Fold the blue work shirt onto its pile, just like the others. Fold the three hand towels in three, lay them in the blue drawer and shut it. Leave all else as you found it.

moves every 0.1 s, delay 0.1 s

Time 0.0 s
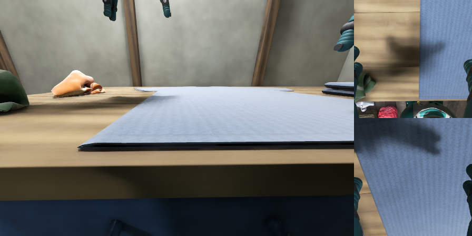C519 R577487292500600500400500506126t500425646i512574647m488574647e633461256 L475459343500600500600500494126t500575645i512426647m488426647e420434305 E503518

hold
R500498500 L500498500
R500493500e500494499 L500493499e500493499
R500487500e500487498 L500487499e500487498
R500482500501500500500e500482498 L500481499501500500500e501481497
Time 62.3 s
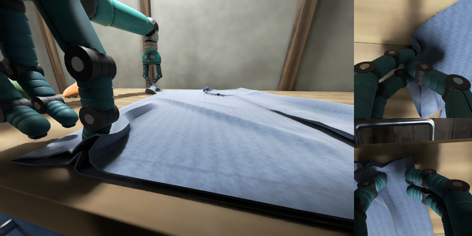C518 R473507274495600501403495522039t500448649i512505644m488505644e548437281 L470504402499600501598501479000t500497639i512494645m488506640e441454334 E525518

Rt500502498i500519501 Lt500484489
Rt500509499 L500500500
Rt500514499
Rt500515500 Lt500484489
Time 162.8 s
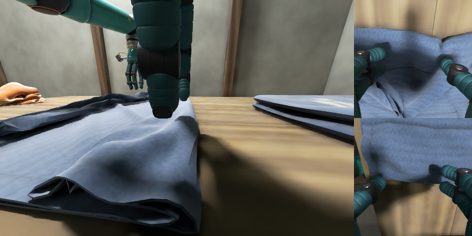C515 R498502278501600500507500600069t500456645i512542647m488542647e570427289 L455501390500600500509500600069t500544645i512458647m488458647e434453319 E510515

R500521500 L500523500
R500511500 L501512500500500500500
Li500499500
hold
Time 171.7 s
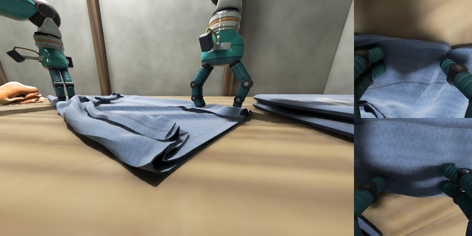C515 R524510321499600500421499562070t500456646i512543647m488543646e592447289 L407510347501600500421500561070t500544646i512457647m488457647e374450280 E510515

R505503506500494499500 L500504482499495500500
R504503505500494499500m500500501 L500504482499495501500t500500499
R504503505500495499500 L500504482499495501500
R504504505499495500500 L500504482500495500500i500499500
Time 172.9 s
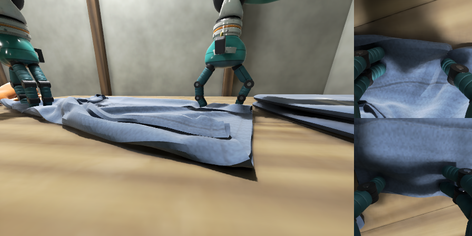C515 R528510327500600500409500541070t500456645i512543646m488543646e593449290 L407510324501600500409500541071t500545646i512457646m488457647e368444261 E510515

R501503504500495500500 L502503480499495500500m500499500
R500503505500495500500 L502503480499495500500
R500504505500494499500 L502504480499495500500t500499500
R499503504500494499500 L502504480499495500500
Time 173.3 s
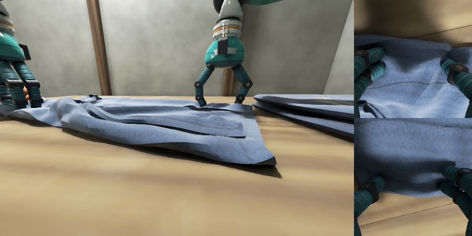C515 R528510329499600500406499534070t500455646i512543646m488543646e592450290 L408510316501600500406500534071t500544645i512457646m488456646e367442255 E510515

R499503504499495500500m500502501 L502503480499495500500
R499504504499495500500 L502503480499495500500
R499503503500495499500t500501500i500501501 L503503480499494500500t500499500
R499503503500495499500t500501499 L503503480499494500500m500500501
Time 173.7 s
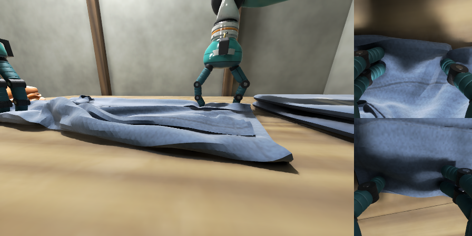C515 R528510330499600500404500526070t500455646i512543646m488542647e591450291 L409510308501600500404500527071t500544645i512457646m488456646e366440248 E510515

R499504503500494500500 L504503480500495500500
R498504503500494500500 L504503480500495500500
R498503503500495499500m500503500 L504503480499495500500
R498503502499495499500i500502500 L504503482499496500500
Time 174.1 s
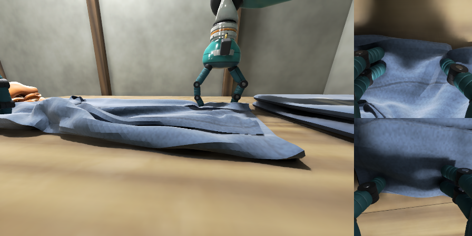C515 R527510331499600501402499519069t500456645i512542647m488543647e591451291 L411510300501600501402500518070t500544645i512457646m488457647e367438240 E510515

R498504502499495499500 L504503483499496500500
R498504501500496499500t500499501 L504501488500497500500t500499501
R498503501i500502500 L516480511512501495500
L507496502504500499500
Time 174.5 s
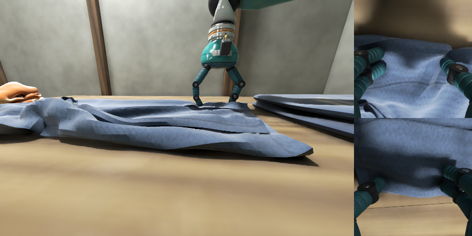C515 R527510332500600500401500512069t500456645i512543647m488543647e590451292 L412510293501600501401501512070t500544645i512457647m488457647e368436235 E510515

R500503500499499499500i500502500 L492517484491497504500i500501500m500501499
Rm500502500 L491516487t500501499
hold
Lm500501500
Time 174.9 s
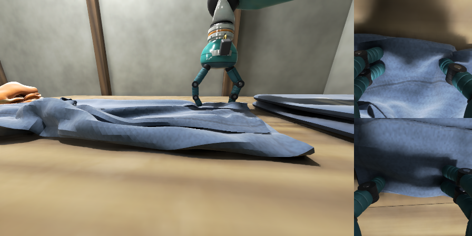C515 R526510332500600500401500511071t500456646i512544647m488544647e589451292 L413510292500600501401500511070t500543646i512456646m488456646e368435234 E510515

L499504498t500502500e508484501
Le517468502
L499504499499500501500i500502501m500502501e522463503
Rt500500499m500501500 L499504499e526464504
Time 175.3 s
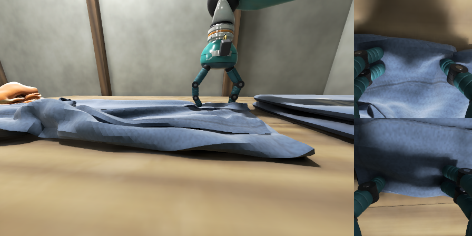C515 R526510332500600500401500511071t500456646i512544647m488544647e589451292 L413511292501600501401501511071t500544645i512456646m488456646e372429233 E510515

Le519476503
Li500502501
R499503500
R499500500500500500500i500499500 Li500503500
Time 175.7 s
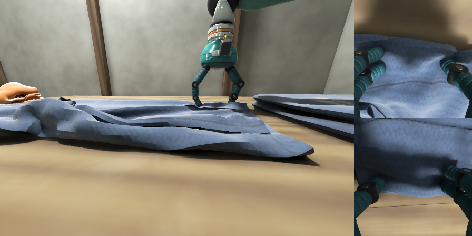C515 R526510332500600500401500511071t500456645i512544647m488544646e589451292 L413510292501600500401501511071t500544645i512456647m488457647e379419234 E510515

R499494500
R498487499m500500501
R498479492500499499500m500499500 Lm500502500
R498474483500498499500t500502501i500498500m500498500
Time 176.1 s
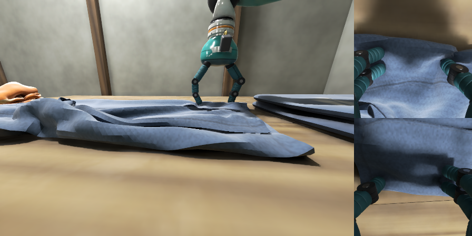C515 R526507332500600500401500511071t500456645i512544647m488545647e589450292 L413510292501600500401501511070t500544645i512457646m488457647e379419234 E510515

R497479475500498500500t500504501i500497500
R497489470500498501500t500502500i500498500
R496496467t500504500i500497500m500497500e511492492 Lt500501501
R495498466499500501500t500513498i500490499m500489499
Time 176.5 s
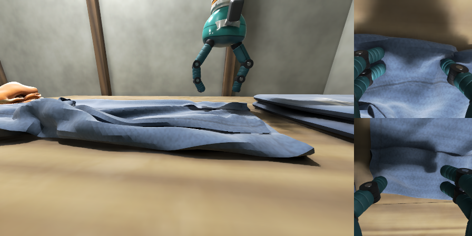C515 R525499322500600501400500508067t500458646i512542647m488543647e592445289 L413510292501600501401501511070t500544645i512457646m488457646e379419234 E510515

R495498464t500504500i500495500m500495500 Lm500502501
R495498463500500501500t500503500i500495500m500495500
R495499462500500501500t500504500i500497500m500497500
R495500462499500501500t500510498i500493499m500493499e505493495 Li500502501
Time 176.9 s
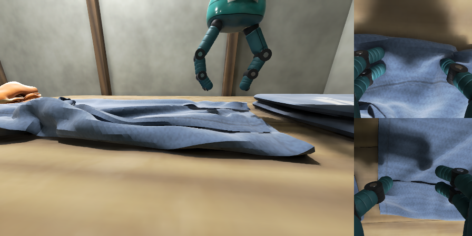C515 R523498306498600501400498508054t500465645i512535646m488536646e596443286 L413510292501600501401501511070t500544646i512457646m488457647e379418233 E510515

R495500464499500501500t500502500i500496500m500495500
R496501465t500507499i500493499m500493499
R496506466t500496502i500500501m500499501 Lt500502500
R495512467t500497501 Lm500502500
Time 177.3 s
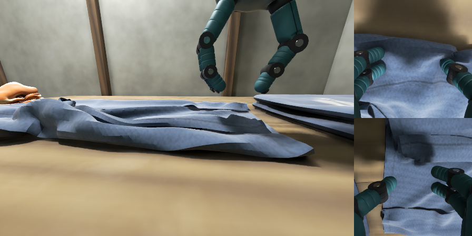C515 R521498289497600501400497508042t500471644i512530646m488530646e597440284 L413510292501600501401501511070t500544646i512457647m488457647e379419234 E510515

R496513473m500502501 Lt500502499
R497511482 Li500503500
R498506491i500501500
R499502497 Lt500501500
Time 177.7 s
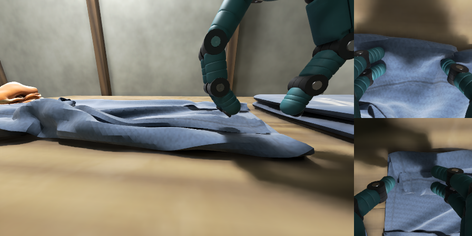C515 R520503278497600501400497508045t500468645i512530647m488531647e595441286 L413510292501600500401501511071t500545645i512457647m488457647e379419234 E510515

Lm500502500
hold
R499500501 Lt500500501
Li500502500
hold
R498500501
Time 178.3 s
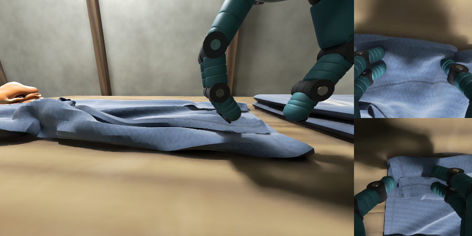C515 R519504277497600500400497508045t500468645i512531647m488531647e595441286 L413510292501600500401501511070t500544646i512457646m488457647e379419234 E510515

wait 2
Li500502501
hold
R499502500e501498499
R498507498500500501500 Lt500500499
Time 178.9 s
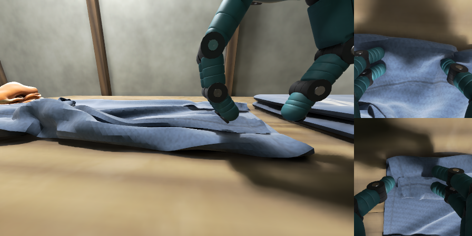C515 R519504277497600500400497508045t500468645i512531647m488531647e595441286 L413510292501600500401501511070t500544646i512457647m488457647e379419234 E510515

R498510497
R498511497
R497509497
R498505498
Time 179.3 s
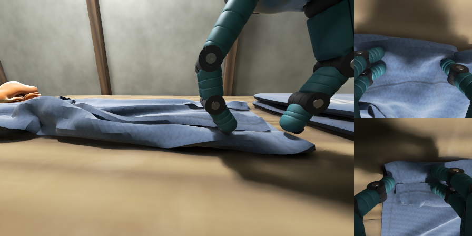C515 R518507276496600500400496508045t500468645i512531647m488531647e594442287 L413510292501600500401501511070t500544645i512457647m488457646e379418233 E510515

R499502499500501500500 Lt500500501
R500500500
hold
Li500502500
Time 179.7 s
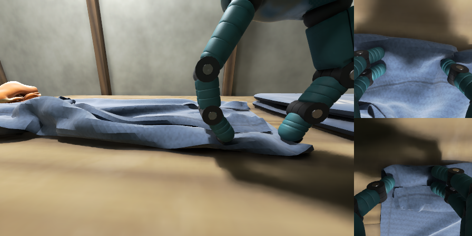C515 R518508275496600500400496509045t500468645i512531647m488531647e593442287 L413510292501600500401501511070t500544645i512457647m488457647e379418233 E510515

hold
hold
R500500500
Lt500499500
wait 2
R500501500
R500502500
R499503501
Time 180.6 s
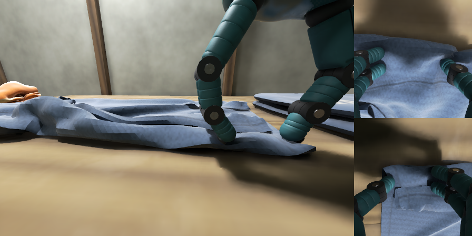C515 R518508275496600500400496509045t500468645i512531647m488531647e594442287 L413510292501600500401501511070t500544645i512457646m488457646e379418233 E510515

R499503501
hold
R500502500 Li500503500
R500503500
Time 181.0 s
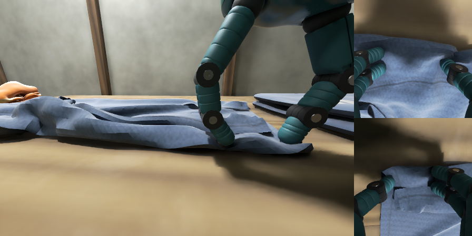C515 R518509275496600500400496509045t500468645i512531647m488531647e594443288 L413510292501600500401501511070t500544645i512457646m488457646e379418233 E510515

R499503500
R499503500
hold
R500502500 Lt500500501i500502501
Rm500501500
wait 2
Rt500502500i500498500m500499500
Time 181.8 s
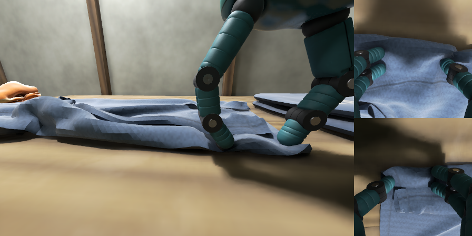C515 R518510275496600501400496509045t500468645i512531647m488531646e593443288 L413510292501600501401501511070t500544646i512457647m488457646e379418233 E510515

Rt500509499i500493499m500493499 Lt500500499
Rt500516496i500487497m500488497
Rt500517495i500486497m500486497
R500502500t500513496i500488497m500488497 Lm500502501
R500502500t500505500i500494500m500493500
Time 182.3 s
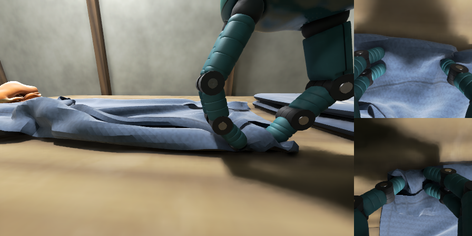C515 R518510275496600500400496509019t500483642i512519644m488520644e593444288 L413510292501600500401501511070t500544645i512457647m488457646e379418233 E510515

Rt500499502i500499501m500498501 Li500502500
R500502500t500497503m500500502
Rt500497502i500501501
Rt500497502i500501501m500501502
Ri500501501
Rt500495502i500503501m500503502
Rt500492502i500506501m500506501 Lt500500501
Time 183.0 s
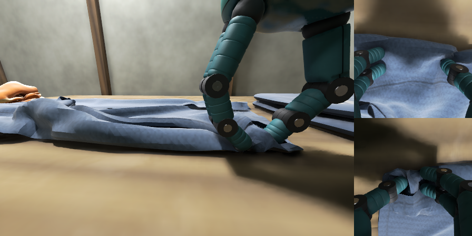C515 R518510275496600501400496509015t500484643i512517646m488516645e594444288 L413510292501600500401501511070t500544645i512457647m488457647e379418233 E510515

Rt500491502i500507501m500508501
Rt500491502i500507501m500508502
Rt500491502i500505501m500508502 Lm500501500
R501502501t500491502i500504500m500507502
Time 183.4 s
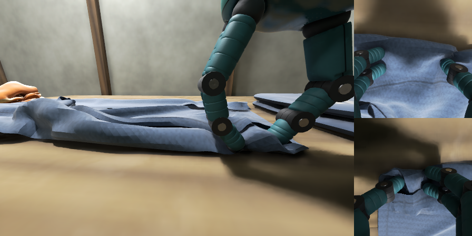C515 R518510275496600501400496509024t500480644i512523646m488520645e594444288 L413510292501600501401501511070t500544646i512457647m488457647e379418233 E510515

Rt500490502i500503500m500508502
R500503500t500498501i500499500m500502501
Rt500506499i500493499m500496499
Rt500514496i500487497m500489497 Lm500502500
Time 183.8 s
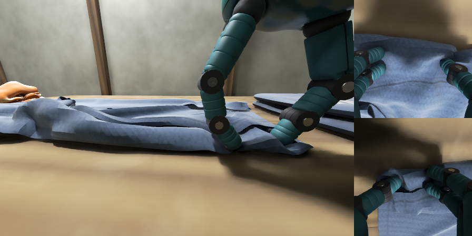C515 R518510275496600501400496509029t500477645i512525647m488522646e594444288 L413510292501600501401501511070t500544646i512457646m488457647e379418233 E510515

R500502500t500520493i500483495m500485496
Rt500520492i500483494m500483495 Lt500501500
R500502500500500501500t500512496i500489497m500488497
Rt500504499i500495499m500494499
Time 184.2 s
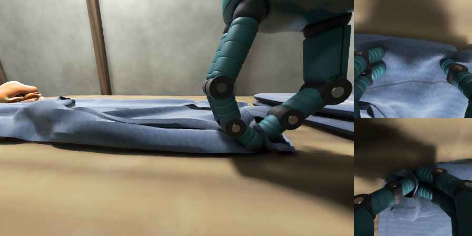C515 R518510275496600501400496509000t500494639i512510642m488510643e594444288 L413510292501600500401501511070t500544646i512457646m488457646e379418233 E510515

R500501500500500501500t500501501i500498500m500497500
R501502501500500501500i500498500m500497500
R501503501500500502500t500501501 Lt500500499
Rt500506498i500494498m500493498
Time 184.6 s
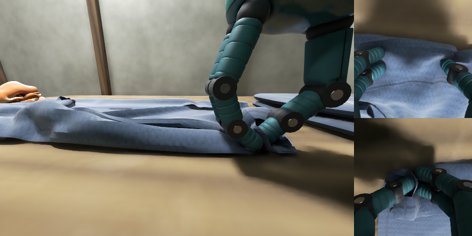C515 R519511275494600501401494509000t500493641i512510644m488510644e595444287 L413510292501600501401501511070t500544646i512457646m488457646e379418233 E510515

R501502500499500501500t500510496i500490497m500490497
R501502500499500501500t500516491i500485494m500485494 Li500501501
R501503500500500501500t500520488i500483492m500482492
R501503500500500501500t500521487i500482491m500481491 Lt500500501
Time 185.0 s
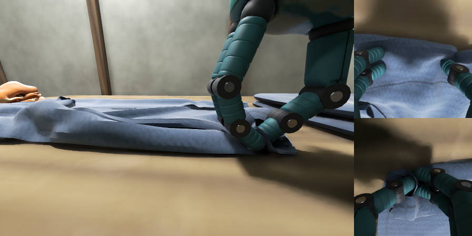C515 R519511275491600501401491509000t500494641i512508644m488509644e597445286 L413510292501600500401501511070t500544645i512457647m488457646e379418233 E510515

hold
hold
Ri500482491
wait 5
Li500502500
hold
hold
R502500500500500500500
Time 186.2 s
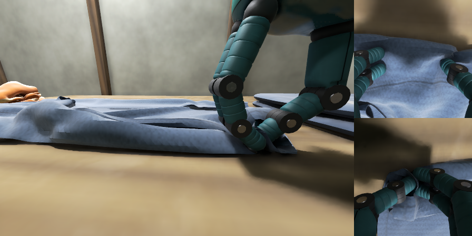C515 R519511275490600501401490508000t500495641i512508644m488508643e598445286 L413510292501600500401501511070t500544646i512457647m488457646e379418233 E510515

R504499499 Lt500501500
R504498499
R503497499
R503497500
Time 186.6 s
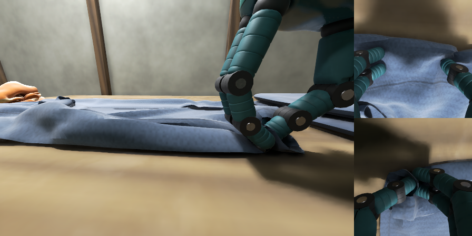C515 R520510275490599501401490508000t500495641i512508644m488507643e600445285 L413510292501600500401501511070t500544645i512457646m488457646e379418233 E510515

R503497500 Lm500501501
R502498500
hold
hold
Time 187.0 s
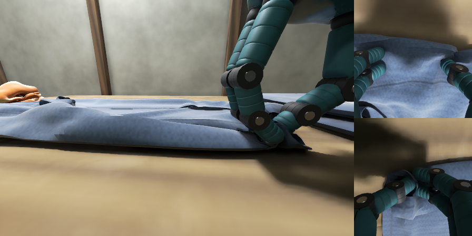C515 R522509275490599501401490508000t500495641i512508644m488507643e601444283 L413510292501600500401501511070t500544645i512457646m488457647e379418233 E510515

L499491500e497504496
Rm500482491 L500482501499502501500i500501501e492510493
L507474507500508501500e485518503
L514471512499515501500t500499500i500501500m500500499e484520517
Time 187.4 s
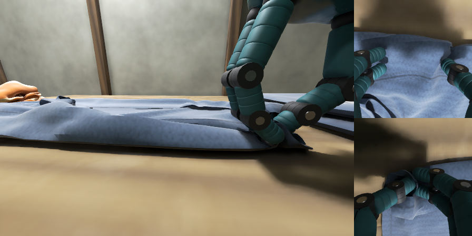C515 R522509275490600501401490508000t500495641i512508644m488507643e601444283 L413504292500600500401500513070t500545645i512458647m488458647e378420232 E510515

Rt500521487 L516479516499518501500t500496500i500504499m500503499e487516527
L517491515499519500500t500497500i500502499m500502499e490514532
L518496514500519500500t500494500i500504500m500505500e492514532
Ri500482491 L518496513500518500500t500498500i500501500m500501500e494516533
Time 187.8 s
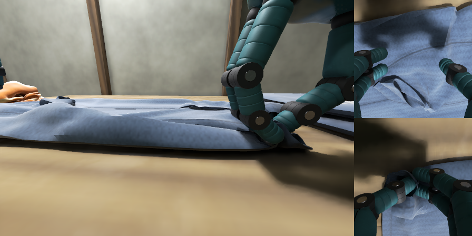C515 R522509275490600501401490508000t500495641i512508644m488507644e601444283 L420497299500600499408500540065t500542646i512461646m488460646e372428242 E510515

L518497513500518500500t500496500i500503500m500503500e495519535
L518497513500518500500t500499500i500501500m500501500
L519498512500519500500
L519498511500519500500t500499500
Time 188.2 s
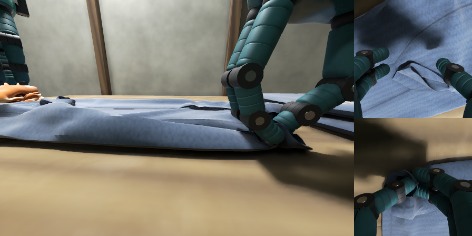C515 R522509275490600501401490508000t500495641i512508644m488507644e601444283 L429495304499600499423500564059t500539646i512463646m488462646e370436257 E510515

L519499511500518500500t500496500i500503500m500503500
L520499511500518500500t500497500i500502500
L521499511500519500500t500494499i500505500m500505500
L521499510500519500500t500499500i500502500m500502500
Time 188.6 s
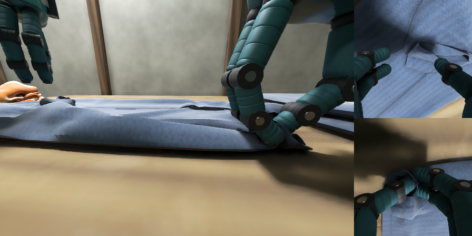C515 R522509275490600501401490508000t500495641i512508644m488507644e601444283 L437494309499600499444500583054t500536646i512464647m488464646e371449275 E510515

L521500510500518500500t500496500i500503500m500503500
L521501510500518500500t500500501i500501500m500501500e518514529
L522500510500518500500e517506524
L523500509500518500500t500501500e518501522
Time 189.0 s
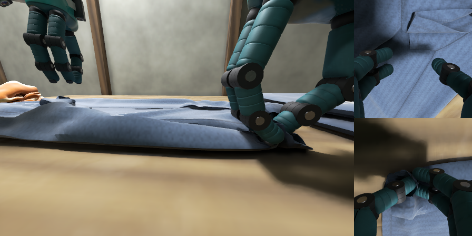C515 R522509275490600501401490508000t500495641i512508644m488507644e601444283 L447494313499600499469500595049t500533646i512467647m488467647e379458290 E510515

L524500509500518499500e518497519
L524500509500519499500e520494518
L524501509500519500500e520496518
L526501509500518500500e521496518
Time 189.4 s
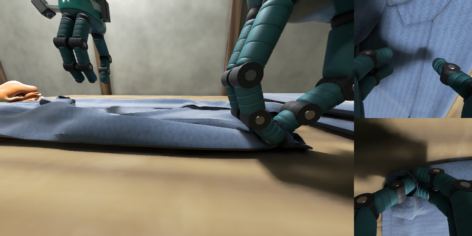C515 R522509275490600501401490508000t500495641i512508644m488507644e601444283 L457494317499600499498501600050t500534646i512467647m488467647e387457299 E510515

L527501509500518499500e523495517
L527500508500518499500t500499500e524494516
L527500508500518500500i500501500m500501500e524497516
L528500508500519500500e526496515
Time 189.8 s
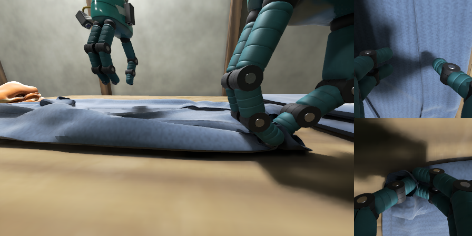C515 R522509275490600501401490508000t500495641i512508644m488507644e601445283 L469495321499600499525501597050t500533646i512467647m488467647e397456307 E510515

L529501508500519500500e525493513
L529500508500518499500t500499500
L529499507500518499500i500501500m500501500e527498512
L529500507500518500500e525493509
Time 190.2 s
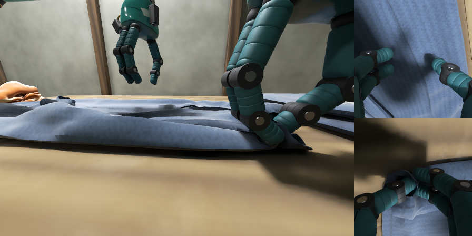C515 R522509275490600501401490508000t500495641i512508644m488507644e601445283 L482495325499600499552502586048t500533646i512468647m488468647e409454313 E510515

L529500507501518499500e526493508
L529500506501519499500e527500509
L529499506500519499500e528501508
L529502505500518500500
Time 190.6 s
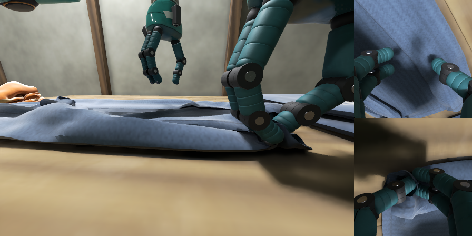C515 R521509275490600501401490508000t500495641i512508644m488507644e601445283 L495495327499600499574501567047t500532646i512468647m488468647e421453317 E510515

L529502505500518500500
L530500505500518500500
Re500501500 L530501505500518500500e530492502
L531502505500518500500e530490500
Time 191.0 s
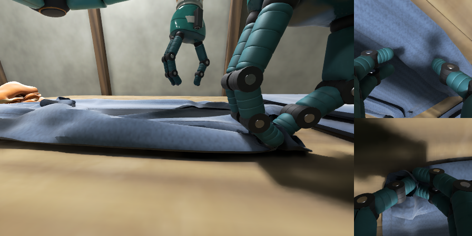C515 R522509275490600501401490508000t500495641i512508644m488507644e601445283 L508495329498600499590502544047t500532646i512468647m488468647e435453320 E510515

L532503505500518500500e532494499
L532504505500519501500e534501499
L531506505500519501500e534504498
L531506503500518500500
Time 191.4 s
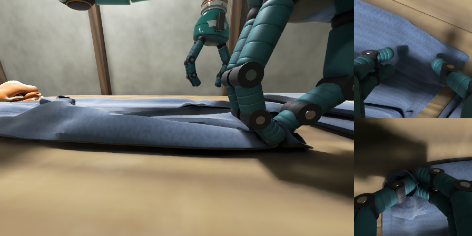C515 R521509275490600501401490508000t500495641i512508644m488507644e601445283 L522496332497600499599503517047t500532646i512468647m488468647e449451319 E510515

L528510501500517500500
L525510500501516500500
L518515500501510500500
L511517499
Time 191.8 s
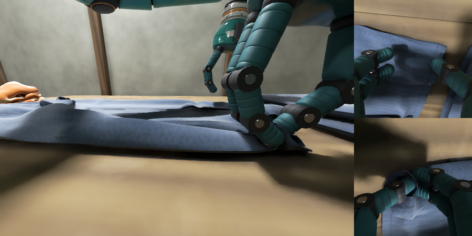C515 R522509275490600501401490508000t500495641i512508644m488507644e601445283 L534501332496600500600504492047t500532646i512468647m488468647e462453317 E510515

L505512500
L501504500500500500500
hold
hold
L500503500
